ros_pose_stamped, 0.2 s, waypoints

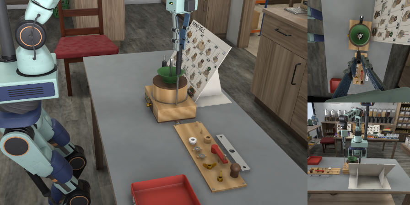R 546 -154 1117, 1 -1 -100, 94 35 0, 19. Base. Camera 146 -1240 1521, 24 84 -49, 97 -26 2
pose: {position: {x: 0.5463, y: -0.1541, z: 1.1172}, orientation: {x: 0.571, y: 0.821, z: -0.001, w: 0.004}}
gripper: {position: 0.0188}
base: {forward: 0.0000, left: 0.0000, turn_left: 0.000}

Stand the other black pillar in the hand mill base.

pose: {position: {x: 0.5463, y: -0.1541, z: 1.1122}, orientation: {x: 0.571, y: 0.821, z: 0.000, w: 0.004}}
gripper: {position: 0.0002}
base: {forward: -0.0001, left: 0.0001, turn_left: 0.000}
